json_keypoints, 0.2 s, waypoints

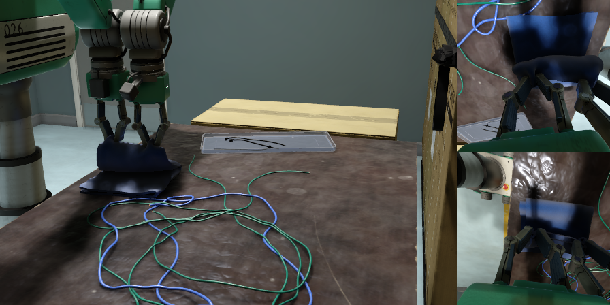R 318 -68 85, 0 0 -100, 100 -1 0, 8. L 409 -76 85, 0 0 -100, -98 -21 0, 9. Base. Camera 858 -977 396, -29 90 -32, 95 30 -2
{"right": {"points": [318.1, -67.9, 205.3, 304.2, -68.0, 85.3, 331.9, -68.3, 85.3]}, "left": {"points": [408.8, -76.0, 204.7, 394.5, -79.3, 84.7, 422.7, -73.1, 84.7]}, "base": [0.0, 0.0, 0.000]}

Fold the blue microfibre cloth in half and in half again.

{"right": {"points": [316.1, -48.1, 227.7, 303.1, -48.2, 107.8, 327.8, -48.4, 107.7]}, "left": {"points": [409.3, -55.5, 227.8, 397.5, -58.3, 107.8, 421.5, -52.9, 107.8]}, "base": [0.0, 0.1, 0.000]}
